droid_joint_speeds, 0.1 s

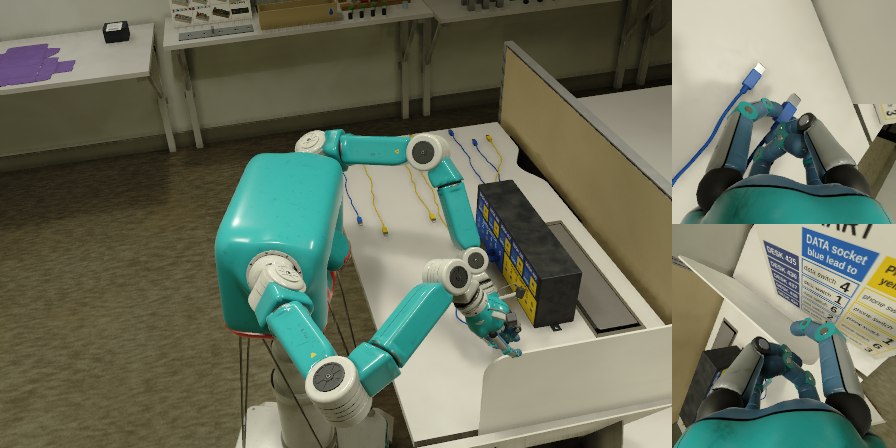R joints 65 78 -38 117 -112 82 53, 532 -337 1026, 64 0 -77, -77 0 -64, 0, tips 0 16 98, 19 0 123, 0 -16 75, -18 0 123. L joints 110 11 -130 78 -147 4 101, 540 -83 772, 36 -54 -77, 42 -64 64, 0, tips 0 -16 97, 12 0 121, 0 16 72, -12 0 121. Torso joints 357. Base. Camera 368 -1323 2014, -14 80 -58, 99 13 -7

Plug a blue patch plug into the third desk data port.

[0.00, 0.01, 0.00, 0.00, 0.01, 0.00, 0.00, 1.00, 0.000, 0.000, 0.000, 0.000, 0.000, 0.000, 0.000, 0.000, 0.000, 0.000, 0.000, 0.000, -0.23, 0.90, 0.60, 1.13, 0.07, 1.46, 0.02, 1.00, 0.000, 0.000, 0.000, 0.000, 0.000, 0.000, 0.000, 0.000, 0.000, 0.000, 0.000, 0.000, -0.001, 0.000, 0.000, 0.00]
